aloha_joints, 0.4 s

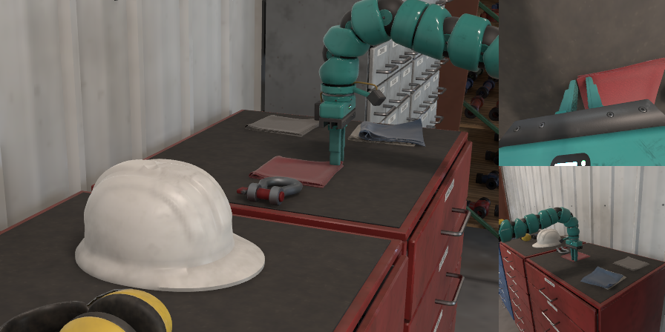R joints 120 33 -34 3 9 -35 -6, 338 -746 20, -1 1 -100, 69 73 0, 17. Torso joints 869. Camera 1074 579 458, -36 -89 -29, -93 38 1
[2.095, 0.579, -0.597, 0.052, 0.157, -0.618, -0.109, 0.16, 0.869]

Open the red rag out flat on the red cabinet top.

[2.101, 0.579, -0.602, 0.052, 0.155, -0.616, -0.107, 0.10, 0.869]
